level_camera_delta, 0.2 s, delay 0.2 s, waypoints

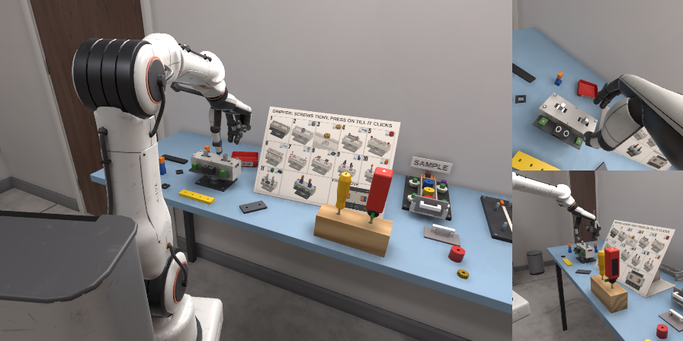R -90 409 990, 1 100 2, 42 -2 91, 74, tips 22 19 177, 33 114 178, 9 114 178, -14 57 94, -30 55 85. Base. Camera 1391, 1 46 89, 100 -2 0

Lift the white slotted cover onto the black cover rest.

R492520508501500501501t500500500i500500500m500500500r500500499l501500499 B500500500
